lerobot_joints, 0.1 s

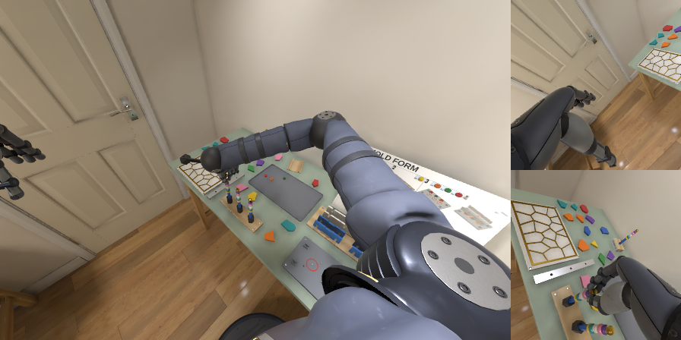R joints 89 34 -106 98 51 -86 111, 589 -184 162, 0 0 -100, 78 -63 0, 5, tips 15 37 124, 24 55 125, 7 58 125, -10 41 57, -21 40 52. L joints 77 37 -36 106 55 -115 43, 549 217 438, 0 0 -100, -100 0 0, 96, tips 15 12 123, 21 -106 124, 4 -106 125, -13 -107 122, -28 -104 102. Torso joints 751. Base. Head -31 44. Camera 121 -42 667, 62 -37 -69, -51 -86 0
{"right_j1.pos": 89.5, "right_j2.pos": 33.7, "right_j3.pos": -105.9, "right_j4.pos": 98.4, "right_j5.pos": 51.3, "right_j6.pos": -85.5, "right_j7.pos": 110.7, "right_grip.pos": 5, "right_thumb_x.pos": 14.7, "right_thumb_y.pos": 36.8, "right_thumb_z.pos": 124.5, "right_index_x.pos": 24.0, "right_index_y.pos": 55.0, "right_index_z.pos": 125.4, "right_middle_x.pos": 6.8, "right_middle_y.pos": 57.7, "right_middle_z.pos": 125.3, "right_ring_x.pos": -9.6, "right_ring_y.pos": 41.1, "right_ring_z.pos": 57.4, "right_little_x.pos": -21.4, "right_little_y.pos": 40.3, "right_little_z.pos": 52.3, "left_j1.pos": 76.8, "left_j2.pos": 36.7, "left_j3.pos": -35.5, "left_j4.pos": 106.2, "left_j5.pos": 55.1, "left_j6.pos": -114.7, "left_j7.pos": 42.5, "left_grip.pos": 100, "left_thumb_x.pos": 15.1, "left_thumb_y.pos": 12.0, "left_thumb_z.pos": 123.1, "left_index_x.pos": 21.1, "left_index_y.pos": -105.7, "left_index_z.pos": 124.2, "left_middle_x.pos": 4.0, "left_middle_y.pos": -106.2, "left_middle_z.pos": 125.3, "left_ring_x.pos": -12.6, "left_ring_y.pos": -106.9, "left_ring_z.pos": 121.5, "left_little_x.pos": -28.1, "left_little_y.pos": -104.4, "left_little_z.pos": 102.2, "t1.pos": 750.7, "forward.pos": 0.0, "left.pos": 0.0, "turn_left.pos": 0.0, "pan.pos": -30.8, "tilt.pos": 43.5}

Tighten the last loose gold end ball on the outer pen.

{"right_j1.pos": 87.7, "right_j2.pos": 26.9, "right_j3.pos": -103.1, "right_j4.pos": 89.4, "right_j5.pos": 58.1, "right_j6.pos": -97.9, "right_j7.pos": 126.6, "right_grip.pos": 0, "right_thumb_x.pos": 16.1, "right_thumb_y.pos": 51.8, "right_thumb_z.pos": 119.5, "right_index_x.pos": 22.1, "right_index_y.pos": 48.5, "right_index_z.pos": 122.8, "right_middle_x.pos": 6.1, "right_middle_y.pos": 49.9, "right_middle_z.pos": 121.8, "right_ring_x.pos": -10.2, "right_ring_y.pos": 41.6, "right_ring_z.pos": 56.7, "right_little_x.pos": -21.3, "right_little_y.pos": 40.8, "right_little_z.pos": 51.7, "left_j1.pos": 77.0, "left_j2.pos": 36.7, "left_j3.pos": -35.5, "left_j4.pos": 106.1, "left_j5.pos": 55.2, "left_j6.pos": -114.8, "left_j7.pos": 42.5, "left_grip.pos": 100, "left_thumb_x.pos": 15.1, "left_thumb_y.pos": 12.0, "left_thumb_z.pos": 123.1, "left_index_x.pos": 21.1, "left_index_y.pos": -105.7, "left_index_z.pos": 124.2, "left_middle_x.pos": 4.0, "left_middle_y.pos": -106.2, "left_middle_z.pos": 125.3, "left_ring_x.pos": -12.6, "left_ring_y.pos": -106.9, "left_ring_z.pos": 121.5, "left_little_x.pos": -28.1, "left_little_y.pos": -104.4, "left_little_z.pos": 102.2, "t1.pos": 750.0, "forward.pos": 0.0, "left.pos": 0.0, "turn_left.pos": 0.0, "pan.pos": -30.7, "tilt.pos": 43.6}
